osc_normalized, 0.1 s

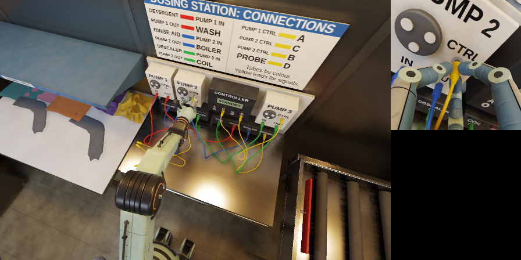R 740 113 1150, 98 9 -17, 9 -100 -1, 9, tips 0 -13 146, 11 6 145, -11 6 145. Base. Camera 199 -141 1909, 44 20 -88, 38 -93 -2

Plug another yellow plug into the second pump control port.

[0.000, 0.000, 0.000, 0.000, 0.000, 0.000, 1.00, 0.000, 0.038, -0.024, -0.047, -0.028, -0.037, 0.045, -0.026, -0.035, 0.000, 0.000, 0.000]
